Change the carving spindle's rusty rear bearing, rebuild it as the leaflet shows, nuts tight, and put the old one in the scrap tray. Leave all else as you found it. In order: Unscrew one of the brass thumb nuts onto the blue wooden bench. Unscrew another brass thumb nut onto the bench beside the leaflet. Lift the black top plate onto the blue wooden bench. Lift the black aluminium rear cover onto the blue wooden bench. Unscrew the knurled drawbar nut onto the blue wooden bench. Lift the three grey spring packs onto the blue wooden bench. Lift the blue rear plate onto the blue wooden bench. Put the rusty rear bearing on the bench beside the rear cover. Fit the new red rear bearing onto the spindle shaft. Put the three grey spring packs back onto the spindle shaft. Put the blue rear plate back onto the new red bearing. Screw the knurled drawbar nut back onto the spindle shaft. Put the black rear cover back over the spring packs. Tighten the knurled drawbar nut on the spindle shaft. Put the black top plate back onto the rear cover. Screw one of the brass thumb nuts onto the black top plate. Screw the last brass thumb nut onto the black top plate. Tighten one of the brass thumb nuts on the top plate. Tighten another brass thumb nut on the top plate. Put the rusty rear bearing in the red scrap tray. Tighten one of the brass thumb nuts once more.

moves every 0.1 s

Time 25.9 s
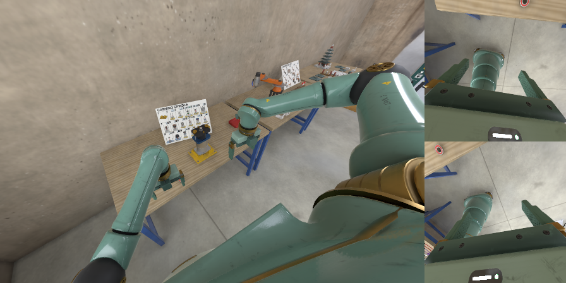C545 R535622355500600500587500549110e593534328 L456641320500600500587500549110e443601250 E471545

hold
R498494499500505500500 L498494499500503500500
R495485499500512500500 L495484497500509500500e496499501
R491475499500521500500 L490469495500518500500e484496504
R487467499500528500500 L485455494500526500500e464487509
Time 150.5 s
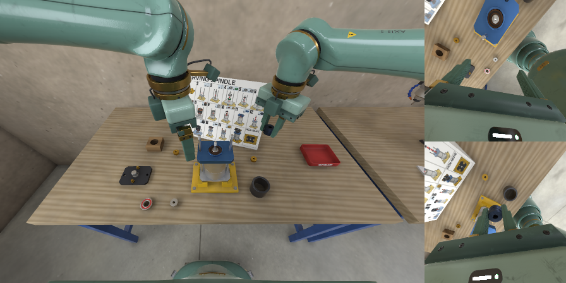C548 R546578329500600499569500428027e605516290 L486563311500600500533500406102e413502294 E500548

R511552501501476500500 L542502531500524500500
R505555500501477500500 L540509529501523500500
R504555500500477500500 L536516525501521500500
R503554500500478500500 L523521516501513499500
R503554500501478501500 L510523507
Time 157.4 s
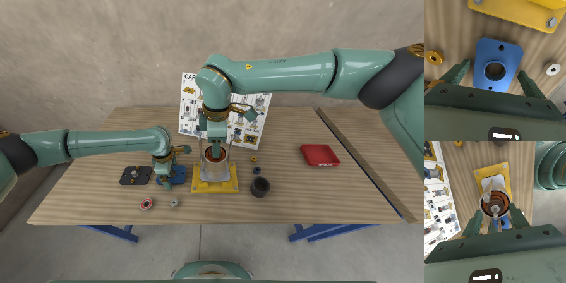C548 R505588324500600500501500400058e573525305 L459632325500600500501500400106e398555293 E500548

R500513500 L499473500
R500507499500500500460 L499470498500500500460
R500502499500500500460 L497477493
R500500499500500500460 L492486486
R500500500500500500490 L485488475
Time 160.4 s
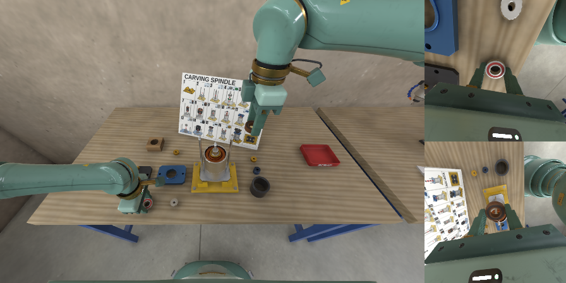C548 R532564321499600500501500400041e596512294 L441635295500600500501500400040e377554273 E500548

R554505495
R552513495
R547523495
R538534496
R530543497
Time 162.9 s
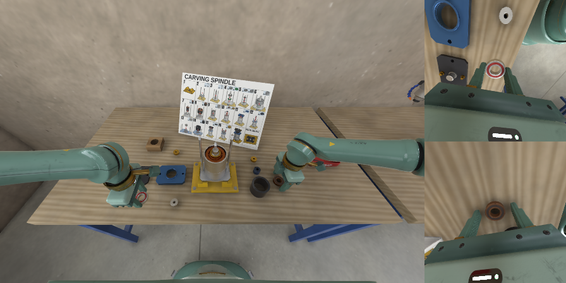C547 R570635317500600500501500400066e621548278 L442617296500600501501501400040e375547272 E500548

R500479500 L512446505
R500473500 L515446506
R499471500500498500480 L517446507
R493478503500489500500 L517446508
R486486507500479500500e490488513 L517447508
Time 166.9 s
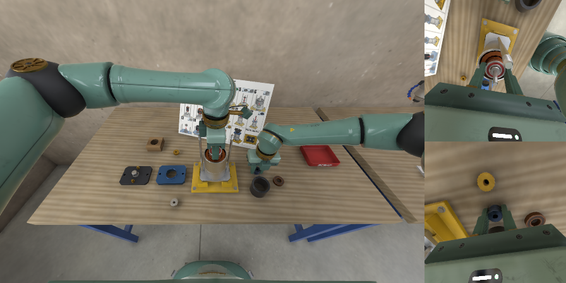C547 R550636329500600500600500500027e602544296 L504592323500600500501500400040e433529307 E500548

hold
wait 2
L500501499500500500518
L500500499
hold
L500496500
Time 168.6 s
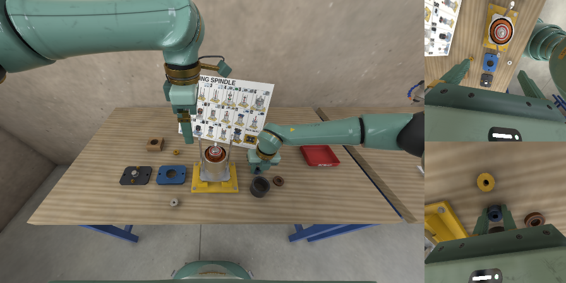C548 R550636329500600500600500500027e602544295 L484565324500600500500500400106e415513300 E500548

L447513501
L453524501
L464537501
L476547500
L487552500
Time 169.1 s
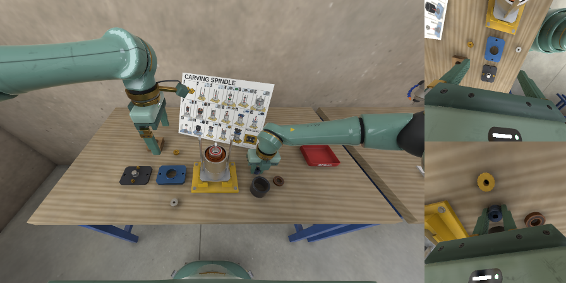C548 R550636329500600500600500500027e602544295 L462580325500600500500500400106e397525294 E500548

L493554499
L496554499
L496555499
L496555499
L496552499
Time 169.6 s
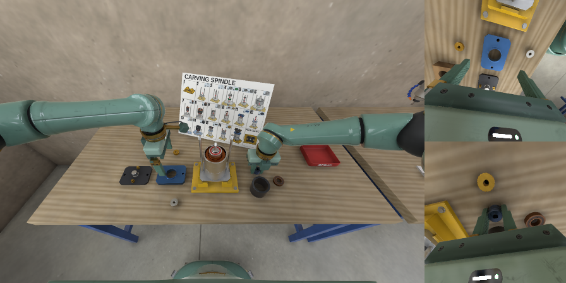C548 R550636329500600500600500500027e602544295 L459609325500600500500500400106e395543293 E500548

L498544500
L499533500
L500519500
L500509499
hold
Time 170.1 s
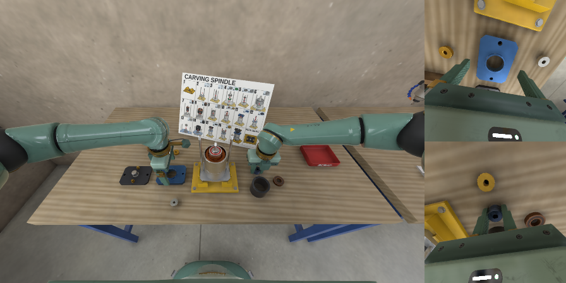C548 R550636329500600500600500500027e602544295 L459625325500600500500500400106e396552293 E500548

hold
hold
L500507500500499500500
L500515500
L500519500
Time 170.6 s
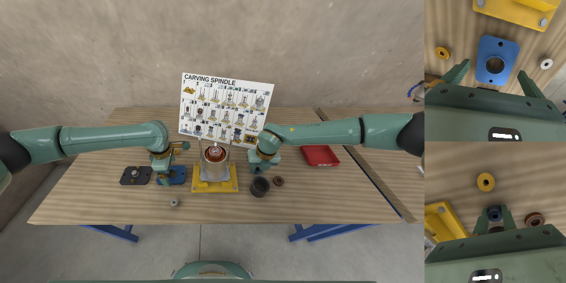C548 R550636329500600500600500500027e602544296 L459629325500600500501500400106e396554293 E500548

L500518500
L500512499
L500506499
L500502500
hold
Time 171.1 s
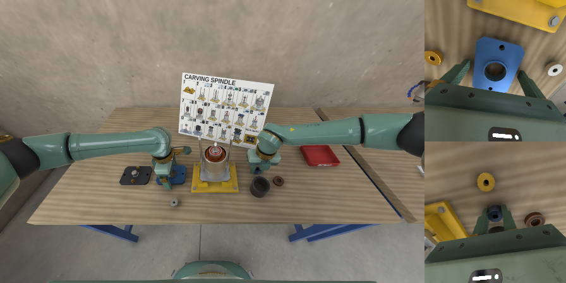C548 R550636329500600500600500500027e602544295 L459634325500600500501500400106e398558292 E500548

hold
L500500499500500500460
L500500499500500500460
L500499499500500500460
L500499500500500500490
L500499500500500500490
L500499500500500500490
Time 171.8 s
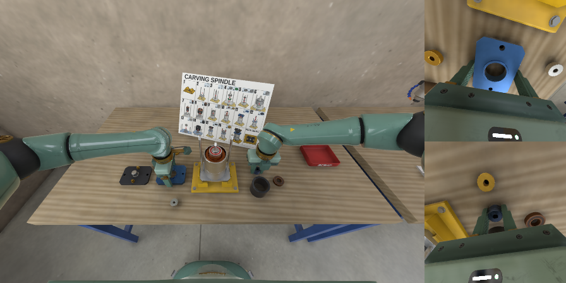C548 R550636329500600500600500500027e602544295 L459635325500600500501500400083e398558292 E500548

hold
hold
L500499499
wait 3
L500489500
L500476500
L500460500
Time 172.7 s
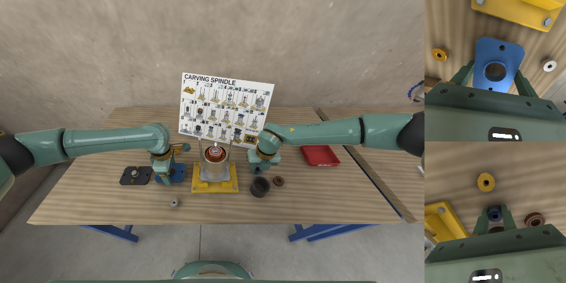C548 R550636329500600500600500500027e602544295 L459628325500600500501500400083e397555292 E500548

L501448499
L503442499
L504442500
L504442500
L504442500
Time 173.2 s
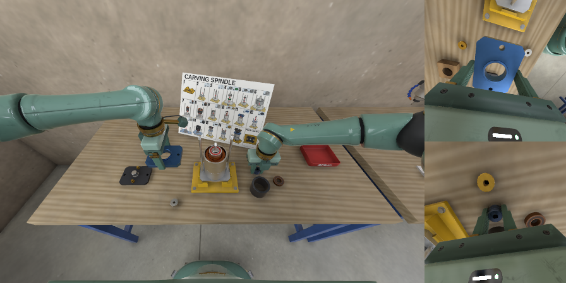C548 R550636329500600500600500500027e602544295 L460598325500600500501500400083e395539293 E500548

L505443499
L506443499
L510443499
L516445499
L529456499
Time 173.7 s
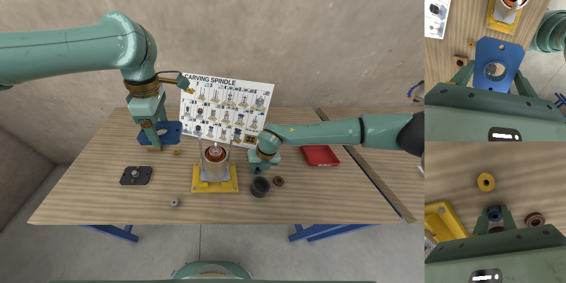C548 R550636329500600500600500500027e602544295 L466570325500600500501500400083e399520294 E500548

L542467499
L550481498
L554493497
L556499497
L553502497
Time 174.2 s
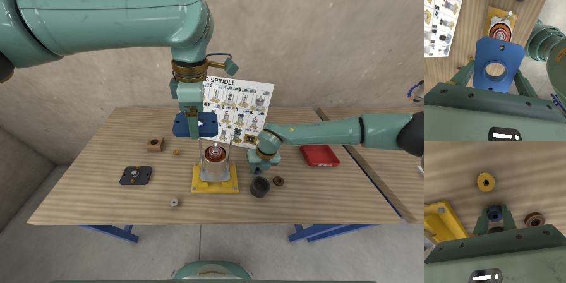C548 R550636329500600500600500500027e602544295 L493564324499600499501499400083e422511301 E500548

L543507497
L529511498
R499499499 L513510499
L504507499
hold
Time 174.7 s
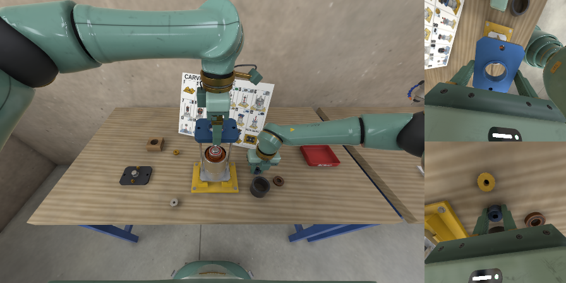C548 R550636329500600500600500500027e602544295 L504569323500600500501500400083e434513304 E500548

hold
hold
L499503499
L499507499500501500500
L499509499
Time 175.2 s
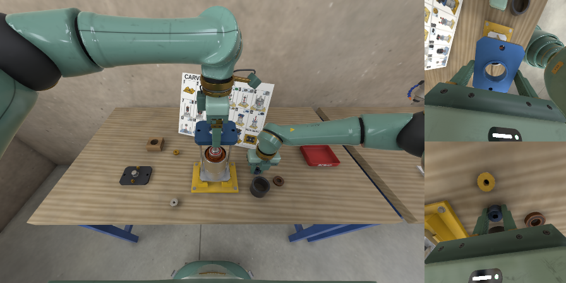C548 R549636329500600500600500500027e602544295 L504571323500600500500500400083e434515304 E500548

L499509499
L500505499
L500501499
hold
hold
L500506499
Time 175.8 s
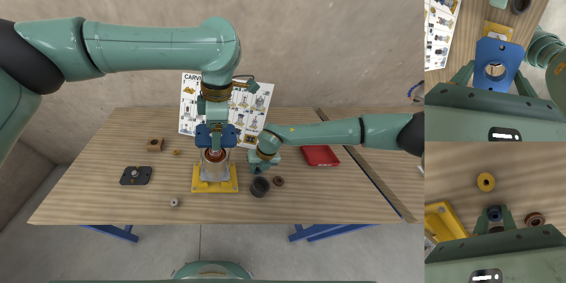C548 R549636329500600500600500500027e602544295 L504574323500600500500500400083e433517305 E500548

L500515499
L500523499
L500527499
L499524499
L499520499
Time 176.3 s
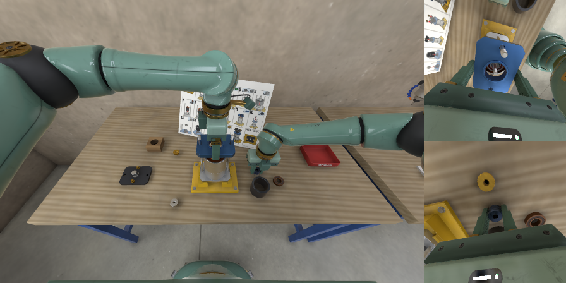C548 R549636329500600500600500500027e602544295 L504585323500600499500499400083e433525307 E500548

L500515499
L500512499
L500509499
L500508499
L500505499
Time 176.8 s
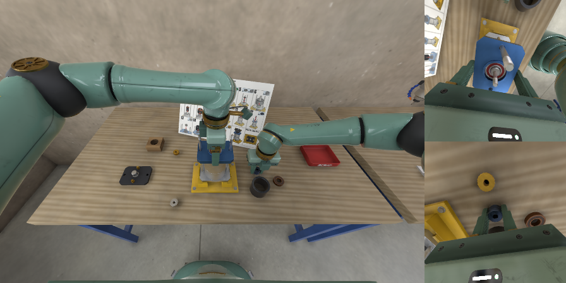C548 R549636329500600500600500500027e602544295 L504593323500600500500500400083e433529307 E500548

hold
hold
L500501499500500500518
R500498500500501500500 L500500499
R500489500500504500500
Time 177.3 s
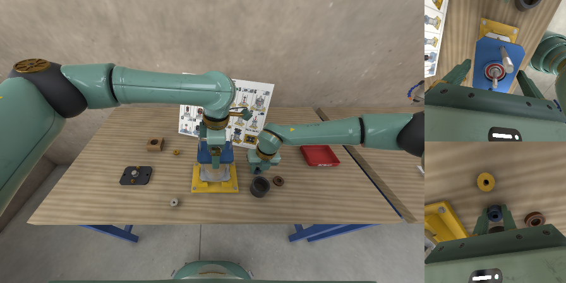C548 R550635329500600500600500499027e602544295 L504593323500600500500500400101e433530307 E500548

R500477499500508500500 L500497500
R500462499500514500500 L500488500
R500451499500519500500 L500477499
R498445499500522500500 L499462499
R497444499499522499500 L498451499500500500460
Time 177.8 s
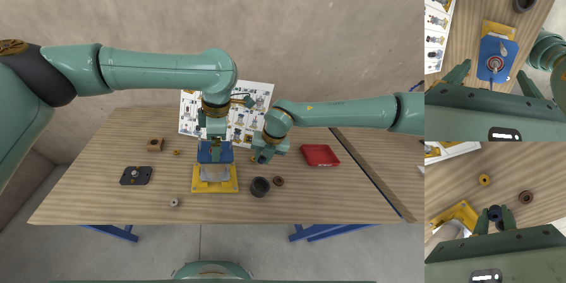C548 R549612329500600501595501468027e606533293 L503581323500600500500500400101e433523306 E500548

R496445499499522499500 L494448495500498500460
R496444498499522500500 L488452490500495500460
R496444498500522500500 L474470480500489500480
R495445499500522500500 L461489472500483500500
R491445499499523500500 L454498468500481500500
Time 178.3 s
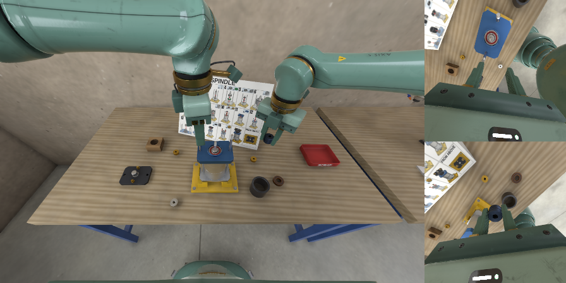C548 R547582328500600500574501432027e607519290 L490565314501600501519501402048e421508300 E500548

R486447497499524500500 L454502467499480501500
R475456496500526499500 L457511468499478501500
R462467495500527499500 L461521470499477500500e461506482
R452481494500526500500 L468535477499477500500e471516490
R447492493500524500500 L478547484499477500500
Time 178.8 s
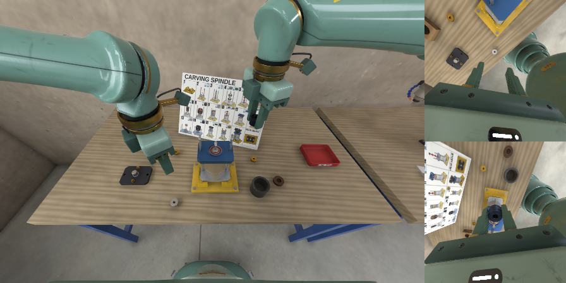C547 R528564326501600500534500406027e595509294 L471576299500600501557501418048e400508290 E500548

R446500493500523501500 L488553491499478501500
R448503493500521501500 L494554495499480501500
R456512494500517501500 L496554496500481500500
R467521495501513501500 L496554496500482499500
R481527497501507501500 L497556496500482500500
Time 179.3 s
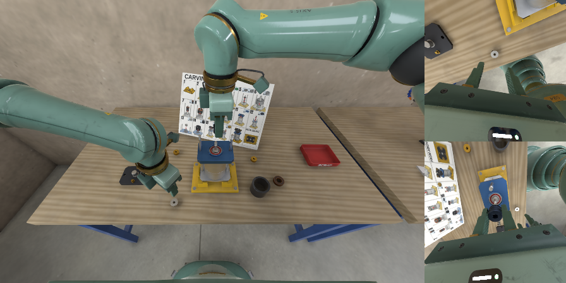C548 R505570323500600500502500400027e574512302 L467606297500600500583500444048e399524295 E500548

R494526499 L497553497500483500500
R500518499500500500500 L498545498501485500500
R501509500 L498533499501488500500
R500503499 L499520499501492500500
L500509499
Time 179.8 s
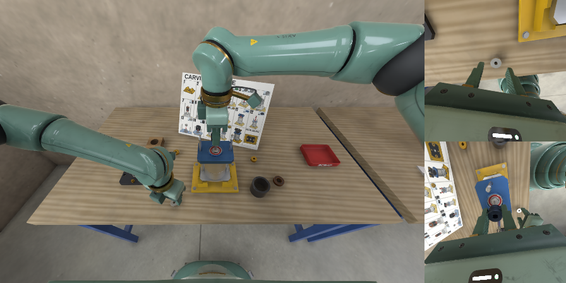C548 R504577323500600500501500400027e573517304 L466625296499600500593501464048e401538298 E500548

L501503500500499499500
hold
hold
hold
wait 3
R501499499
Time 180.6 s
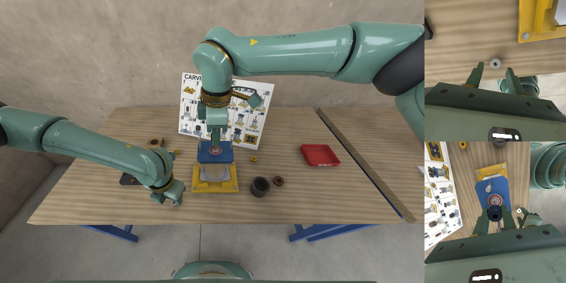C548 R504577323500600500502500400027e573517304 L466625296500600500593500464048e401539298 E500548

hold
hold
hold
R499504500 L500507499
R499508501 L500515499
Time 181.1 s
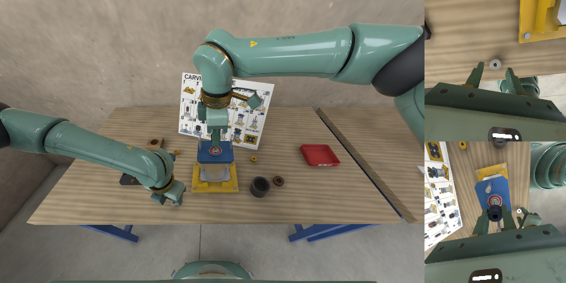C547 R504579323500600500502500400027e573517304 L466628296500600500593500464048e401540298 E500548

R500510501 L500518499
R500509500 L500517500
R500505499 L500512499
L500507499
hold
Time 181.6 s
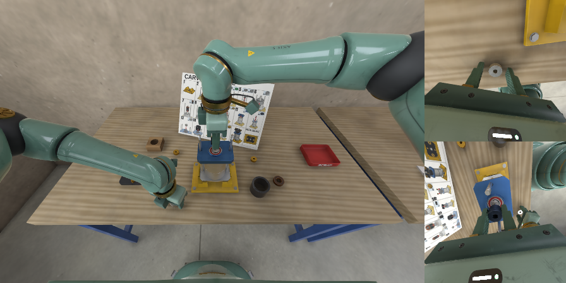C548 R504582324500600500502500400027e573519304 L466634296500600500593500464048e402545298 E500548

hold
L500500500500500500460
L500500500500500500460
L500499499500500500460
L500499499
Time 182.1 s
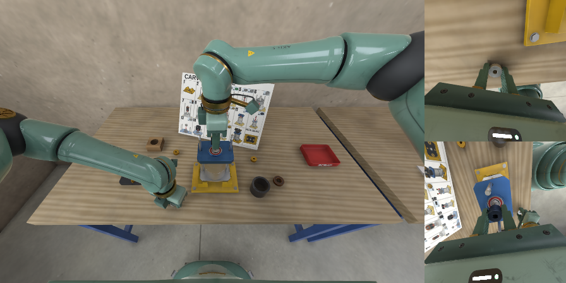C548 R504582324500600500502500400027e573519304 L466634296500600500593500464027e402545298 E500548

hold
hold
R500505500
R500511500
R500513499
R500512499
